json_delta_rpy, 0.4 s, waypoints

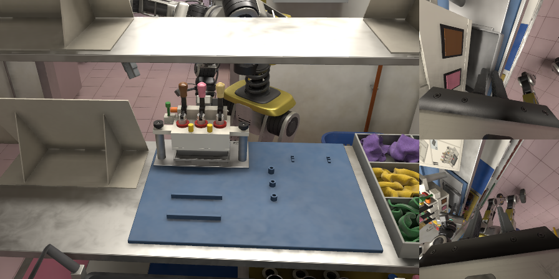R 363 -242 1055, -2 47 -88, -13 -88 -46, 36. L 336 67 925, 37 30 -88, -69 -55 -47, 13. Base. Camera 1169 859 1637, -62 -57 -54, -67 74 -2

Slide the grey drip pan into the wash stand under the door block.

{"right": {"position": {"x": 0.4, "y": -0.1, "z": 0.1}}, "left": {"position": {"x": 4.7, "y": 4.4, "z": 0.0}, "rotation": {"roll": 2.8, "pitch": -3.7, "yaw": 0.0}}, "base": {"forward": 0.0, "left": 0.0, "turn_left": 0.1}}
